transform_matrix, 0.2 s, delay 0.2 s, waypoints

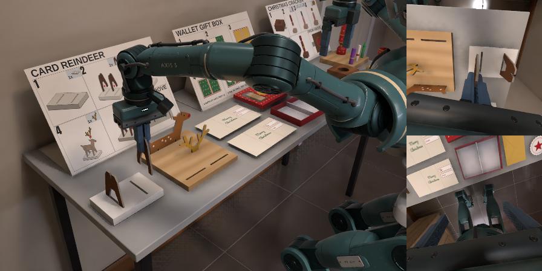R 287 -26 278, 0 0 -100, 0 -100 0, 110. L 386 588 138, 0 0 -100, 7 100 0, 3. Base. Camera -265 964 615, 65 -56 -52, -65 -76 1
right matrix: 1.000 0.000 0.000 0.287 0.000 -1.000 0.001 -0.026 0.000 -0.001 -1.000 0.278; gripper: 0.110
left matrix: -0.997 0.071 -0.004 0.386 0.071 0.997 -0.002 0.588 0.004 -0.002 -1.000 0.138; gripper: 0.003
base: 0.000 0.000 0.000

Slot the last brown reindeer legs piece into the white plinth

right matrix: 1.000 0.000 -0.001 0.287 0.000 -1.000 0.000 -0.026 -0.001 0.000 -1.000 0.278
left matrix: -0.999 -0.051 -0.003 0.389 -0.051 0.999 -0.002 0.610 0.004 -0.002 -1.000 0.126; gripper: 0.000
